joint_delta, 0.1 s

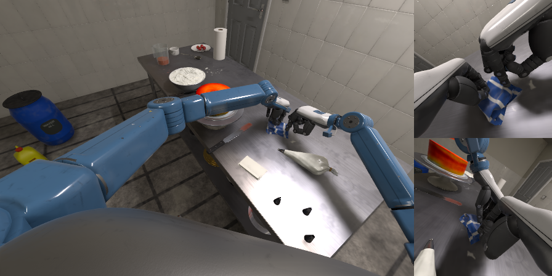R joints 32 40 -25 91 75 -53 -21, 825 -257 45, 17 32 -93, 75 57 33, 0, tips 30 62 114, 24 68 177, 9 62 106, -14 57 94, -31 55 84. L joints 71 4 -80 60 57 -47 27, 886 -201 23, 0 -12 -99, -82 57 -7, 0, tips 22 -64 175, 32 -75 178, 6 -69 176, -17 -69 172, -39 -73 155. Torso joints 382. Camera 135 16 654, 65 16 -75, 23 -97 0

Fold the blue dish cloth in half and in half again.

R495491497487496513486500t500500500i500499500m500500500r499499500l500500500 L497500500498502502498500t504467484i496520491m501509496r500499501l500500500
